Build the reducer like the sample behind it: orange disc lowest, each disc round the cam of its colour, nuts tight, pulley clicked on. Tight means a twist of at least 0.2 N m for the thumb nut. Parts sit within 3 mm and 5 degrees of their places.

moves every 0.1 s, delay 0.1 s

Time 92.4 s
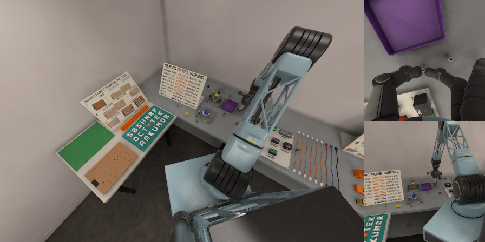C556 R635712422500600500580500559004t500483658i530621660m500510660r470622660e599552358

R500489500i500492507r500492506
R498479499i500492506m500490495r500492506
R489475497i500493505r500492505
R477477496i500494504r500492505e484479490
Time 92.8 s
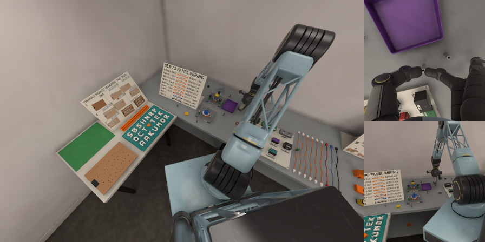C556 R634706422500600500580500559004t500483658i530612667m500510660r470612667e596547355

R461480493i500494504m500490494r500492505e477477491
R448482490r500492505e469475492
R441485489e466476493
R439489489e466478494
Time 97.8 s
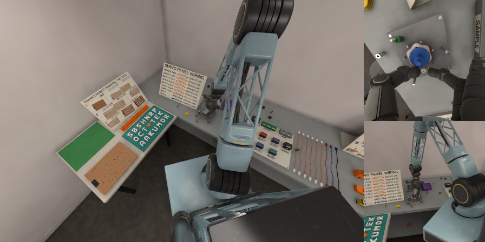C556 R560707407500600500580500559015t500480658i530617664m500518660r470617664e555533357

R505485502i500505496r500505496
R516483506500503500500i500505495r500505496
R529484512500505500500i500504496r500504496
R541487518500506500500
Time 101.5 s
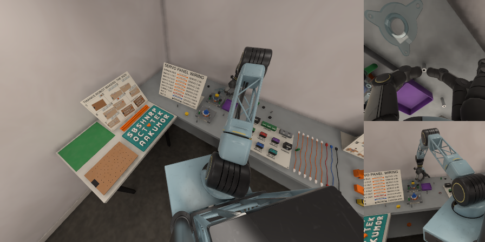C556 R620712470500600500599500511007t500484658i530625657m500514660r470624657e581577382

Rt500504500m500495500
Rt500499500m500499500
Rt500501498i500498502m500496497r500499501
Rt500503497i500494505m500492495r500493506
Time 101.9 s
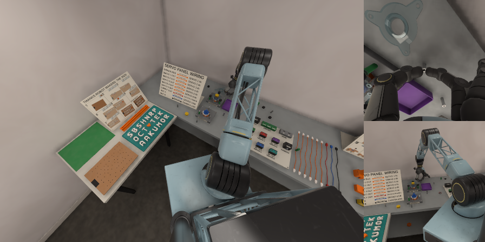C556 R620712470500600500599500511004t500484658i530624657m500512661r470624657e581577382

Rt500506496i500493506m500491494
Ri500492506r500492506
R500495499t500507496i500492506m500490494r500492506
R499487497i500492506m500490495r500492506
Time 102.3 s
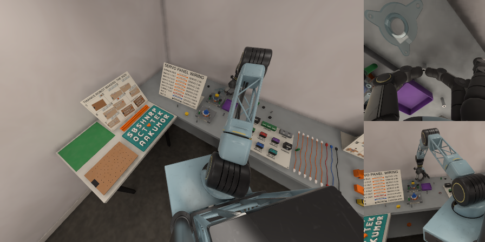C556 R620712470500600500599500511004t500484658i530616664m500512660r470616664e581577382

R495480488i500492505r500492505
R489478474i500492505r500492505
R483478460i500492505r500492505
R477480451i500492505r500492505
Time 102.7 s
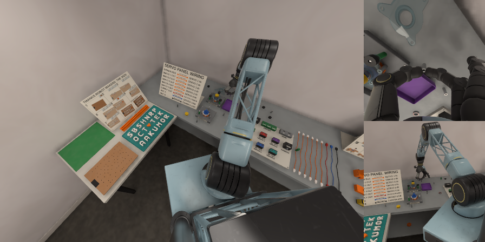C556 R616702460500600500599500511004t500484658i530605671m500512660r470605671e578562375

R472484446i500492504r500492504
R469487445e487456470
R465488447i500495502
R461490449i500496502r500497501
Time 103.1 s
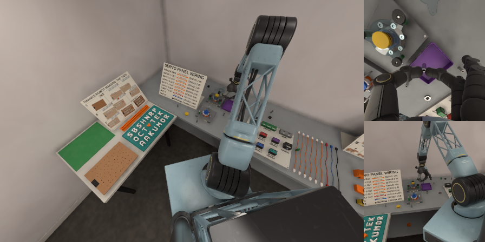C556 R602696436501600501599499511004t500485658i530597675m500512660r470597675e571542362

R455492453
R452494458
R449496462
R445498466
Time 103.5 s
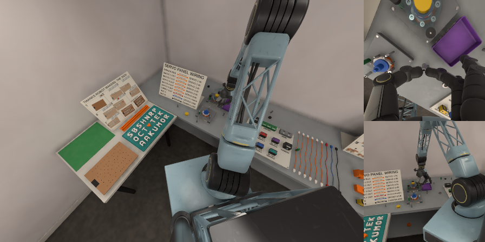C556 R582693417501600501599499511004t500485658i530594677m500512660r470595676e559530352

R444501470499500501500
R444504474
R453509479
R466513486
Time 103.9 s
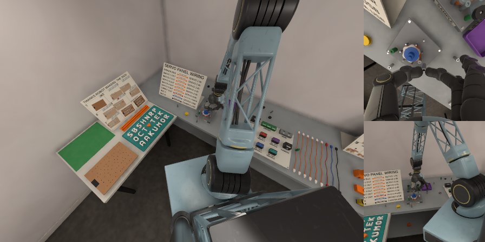C556 R559695406500600501599500511004t500485658i530594677m500512660r470595676e547525348

R481513492
hold
hold
hold
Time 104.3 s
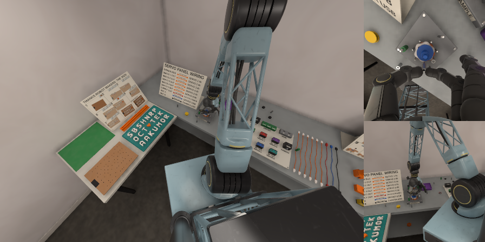C556 R554698404500600500599500511004t500485658i530594677m500512660r470595676e545526350

hold
hold
hold
R499502500
R499504500
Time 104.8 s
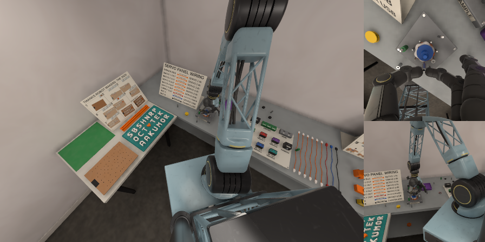C556 R554699404500600500599500511004t500485658i530594677m500512660r470595676e545526350

R499505498
R500506497
R500506498
R500505500
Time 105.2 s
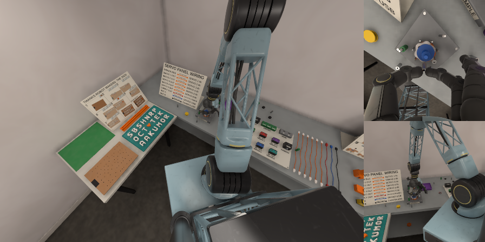C556 R554701403500600500599500511004t500485658i530594677m500512660r470595676e545528352

hold
hold
hold
R500505500
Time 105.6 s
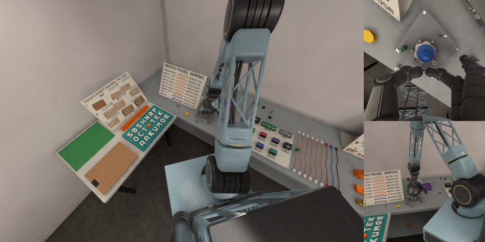C556 R554702403500600500599500511004t500485658i530594677m500512660r470595676e545528352

R500510500
R500512501
R500511500
R500507499
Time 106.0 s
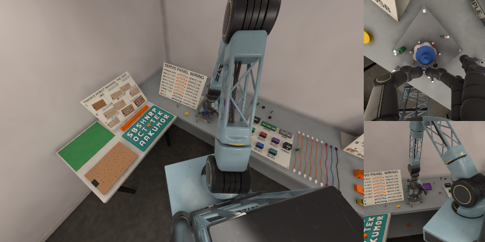C556 R554706403500600500599500511004t500485658i530594677m500512661r470595676e545531356

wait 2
Rt500505498m500492496
Rt500502499m500497499
Rt500499500m500501500
hold
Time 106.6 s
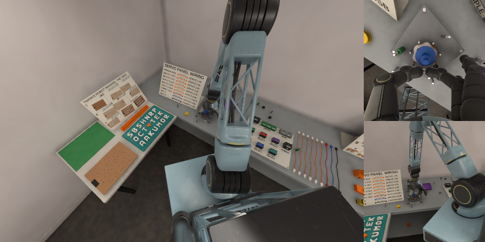C556 R554706403500600500599500511004t500485658i530594677m500512661r470595676e545531356

Rt500498500m500501500
Rt500498500m500502500
Rt500496500m500504500
Rt500496500m500506500
Ri500509496m500504500r500508496
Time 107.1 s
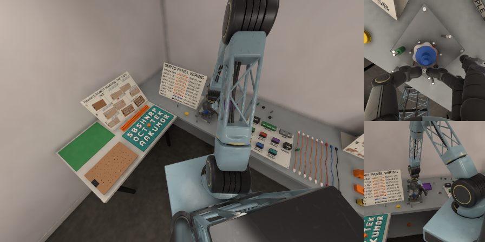C556 R554707403500600500599500511010t500482658i530594677m500515660r470595676e546531356

hold
hold
hold
R500499500
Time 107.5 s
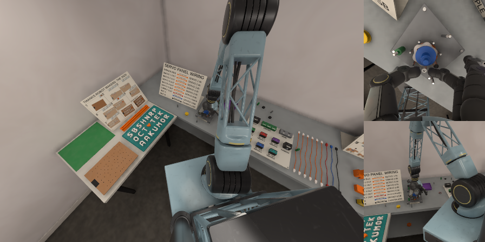C556 R554707403500600500599500511015t500480658i530602673m500518660r470602672e545531356

R501492500
R503485501500502500500i500504497r500505497e503491489
R511481502500507500500i500513492r500512492
R522481504500512500500i500515490r500514491
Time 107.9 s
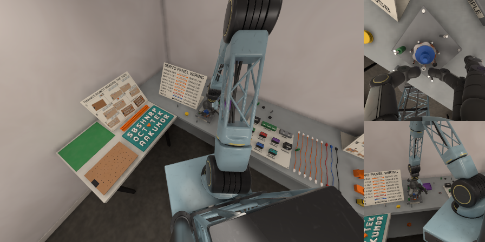C556 R555702404500600500600500508015t500479658i530605671m500518660r470605671e547528352

R535485507500519500500i500513490r500512492
R545490508500525500500t500501500i500506495r500509494
R551497510500529500500i500504497r500507494
R552503510500529500500r500505496
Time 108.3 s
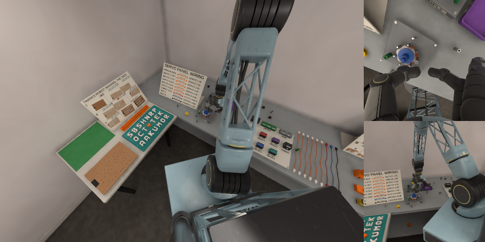C556 R571697407500600500597500476015t500480658i530617664m500518660r470621660e551528351

R547509509500526500500i500505496r500502498
R539514508500522500500i500505495r500504496
R526517505500515500500m500499500r500503497
R515517503500508499500i500505496
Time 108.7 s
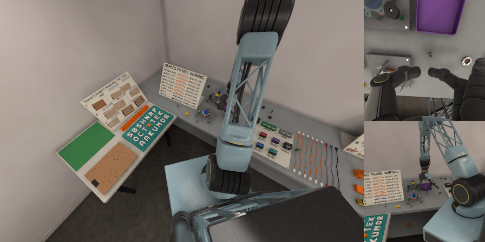C556 R590701410499600500582500442015t500480658i530621661m500518660r470622659e558535358

R506510501i500505496r500504496
hold
R499499499501500500500
hold
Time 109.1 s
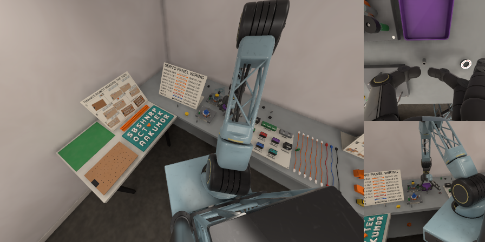C556 R593705411500600500579500439014t500480658i530624658m500517660r470622659e559536360

R500500500500500500500
hold
hold
R501506501
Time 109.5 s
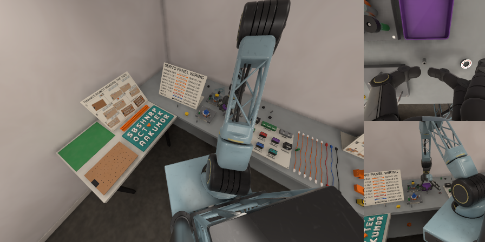C556 R593705411500600500579500439014t500480658i530625657m500517660r470622659e559536360

R502513502
R502516502e509510509
R502513501
R501509501
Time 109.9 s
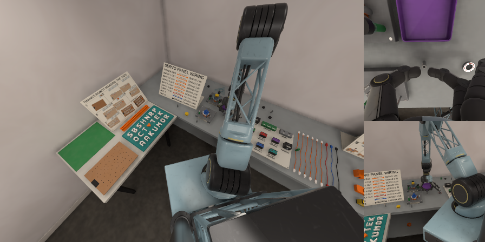C556 R593710411500600500579500439014t500480658i530625657m500517660r470622659e562540363

R500507501
R500503500
hold
hold
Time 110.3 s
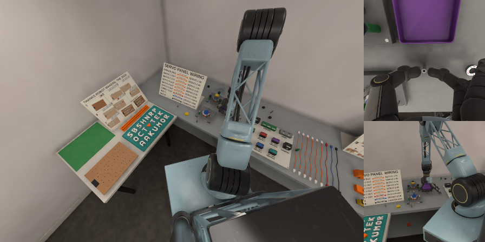C556 R593713411500600500579500439014t500480658i530625657m500517660r470622659e562542364

hold
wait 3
Rt500503500m500496500r500503497
Rt500505500m500495500
Rm500495500
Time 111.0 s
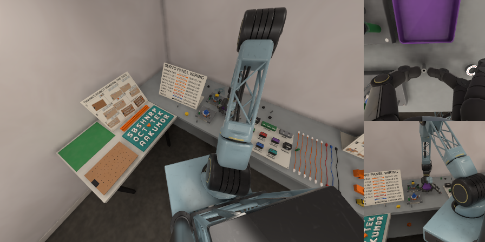C556 R593713411500600500579500439009t500482658i530625657m500515660r470621660e562542364

Rt500504500m500495500
Rt500499500m500499500
Rt500501498i500499501m500496497r500502498
Rt500502498i500496504m500495497r500499500
